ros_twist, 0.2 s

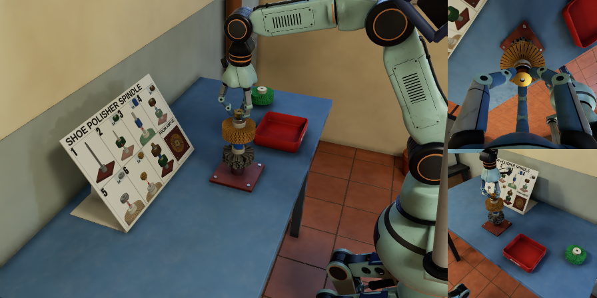R 482 74 234, 1 0 -100, -91 -42 0, 26, tips 0 -20 147, 18 10 147, -20 11 147. Camera 56 994 815, 37 -73 -58, -89 -46 0

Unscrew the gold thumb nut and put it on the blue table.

twist: {linear: {x: 0.002, y: 0.001, z: 0.000}, angular: {x: 0.00, y: 0.00, z: 1.40}}
gripper: {position: 0.010}
thumb: {thumb_x: 0.000, thumb_y: 0.016, thumb_z: -0.009}
index: {index_x: -0.024, index_y: -0.016, index_z: -0.016}
middle: {middle_x: 0.021, middle_y: -0.011, middle_z: -0.013}
